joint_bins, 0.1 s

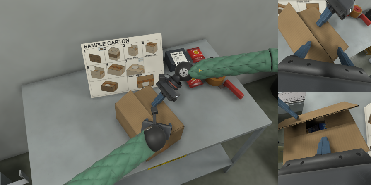R joints 68 32 -97 89 -69 40 -61, 758 48 150, -10 70 -70, 99 14 0, 0. L joints 47 51 -81 125 -161 51 51, 640 89 184, 58 -42 -70, -59 -81 0, 88. Torso joints 860. Base. Camera 184 385 1110, 55 -25 -80, -39 -92 2

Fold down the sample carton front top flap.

128 128 128 128 128 128 128 3 127 127 128 126 127 127 128 204 128 128 128 128
